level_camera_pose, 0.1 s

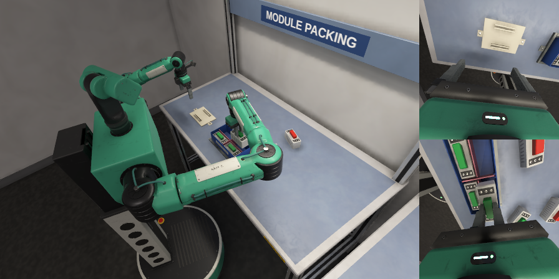R 23 841 840, 0 100 0, 85 0 53, 17. L -257 791 1172, 0 100 0, 53 0 -85, 110. Base. Camera 1844, -11 71 69, 99 15 0
R506710460500600500585500553017 L436698543500600500553500415110 B500500500

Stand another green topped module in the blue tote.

R506711460500600500585500553000
